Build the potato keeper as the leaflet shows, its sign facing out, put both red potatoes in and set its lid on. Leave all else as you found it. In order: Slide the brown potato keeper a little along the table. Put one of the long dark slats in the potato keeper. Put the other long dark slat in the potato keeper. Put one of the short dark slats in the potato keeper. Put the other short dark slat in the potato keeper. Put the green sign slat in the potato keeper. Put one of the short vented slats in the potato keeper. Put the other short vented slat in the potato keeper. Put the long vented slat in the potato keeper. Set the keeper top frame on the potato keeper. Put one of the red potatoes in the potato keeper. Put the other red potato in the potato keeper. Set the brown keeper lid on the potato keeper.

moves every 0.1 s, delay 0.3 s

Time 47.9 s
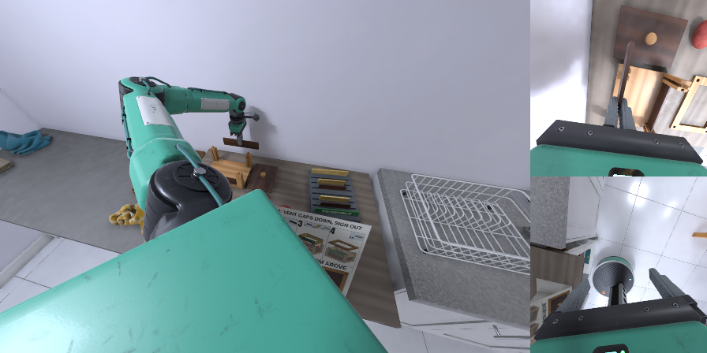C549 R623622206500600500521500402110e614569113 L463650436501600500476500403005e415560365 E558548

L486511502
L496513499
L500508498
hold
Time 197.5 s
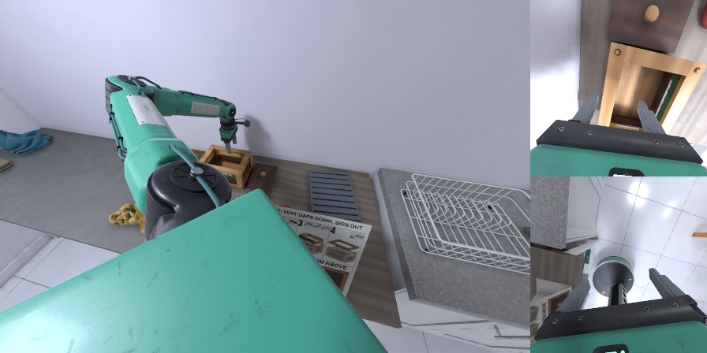C549 R623622206500600500521500402110e614569113 L459656428500600501479501402072e409557361 E558548

L521499460500495499500
L522499460499495499500
L521500460499495500500
L524500461499495500500
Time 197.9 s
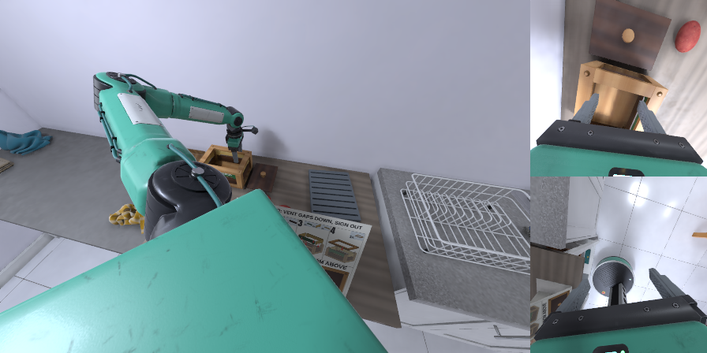C549 R623622206500600500521500402110e614569113 L469656412499600501487501401072e406556358 E558548

L524501462499495500500
L523501462500495499500
L522500462500495499500
L521501463500495500500
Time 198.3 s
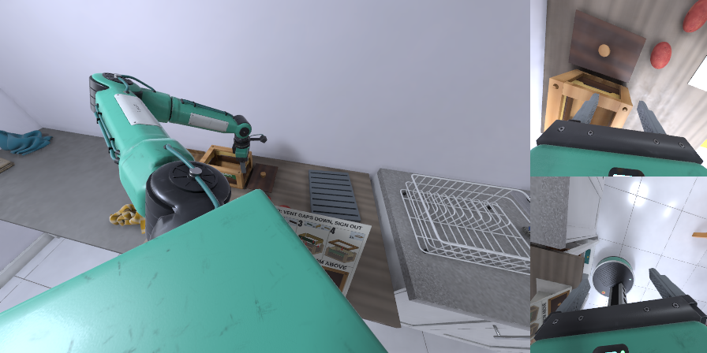C549 R623622206500600500521500402110e614569113 L479657395500600500494500400072e407556359 E558548

L520507467499496500500
L519514473499496499500
L517523480
L515530487
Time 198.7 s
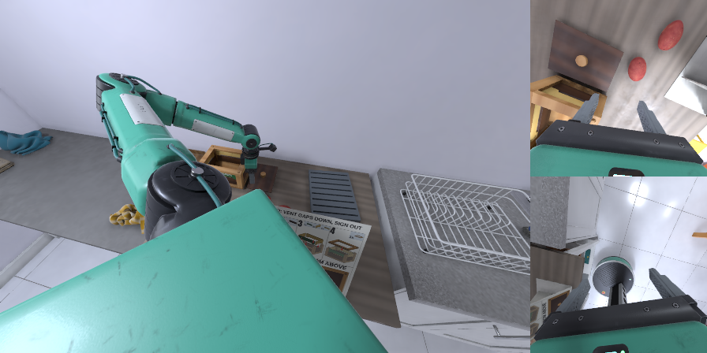C549 R623622206500600500521500402110e614569113 L488658379500600501502501400072e410557362 E558548

L512532493500500500500
L508530497
L505523498
L504516498
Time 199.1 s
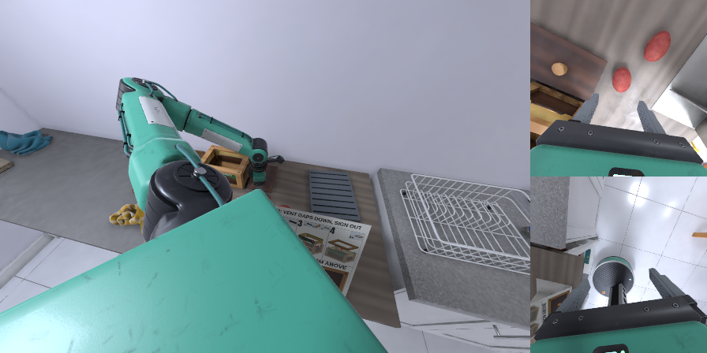C549 R623622206500600500521500402110e614569113 L495669372500600500505500400072e419563368 E558548

L501508498
hold
hold
hold
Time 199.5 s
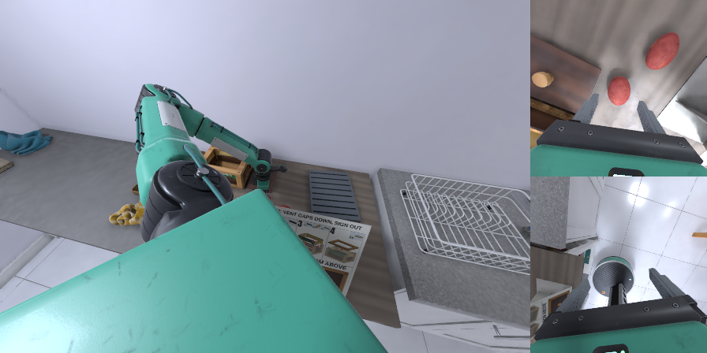C549 R623622206500600500521500402110e614569113 L498678371500600500505500400072e423567370 E558548

hold
L500499500
hold
hold
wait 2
